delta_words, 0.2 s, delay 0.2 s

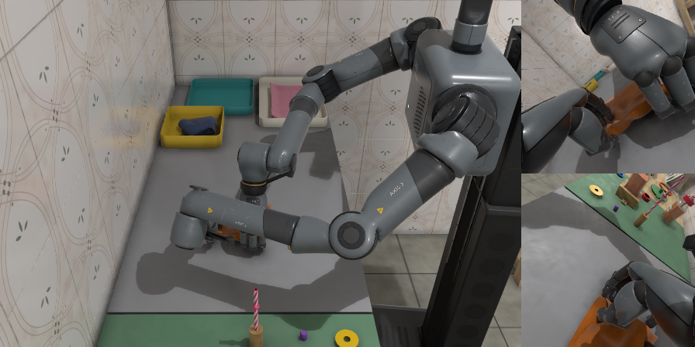R -3 888 978, 3 94 34, -10 34 -93, 24, tips 17 26 124, 25 67 124, 6 67 125, -14 67 121. L -123 887 992, 3 94 34, -10 34 -94, 25, tips 17 -26 124, 25 -67 125, 6 -67 125, -14 -67 121. Base. Camera 1734, 0 58 82, 100 0 0

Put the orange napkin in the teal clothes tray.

R up 2 close 1t500500500i500499501m500500500r500500500 L up 2 close 1t500499500i500500500m500499500r500500500 B500500500
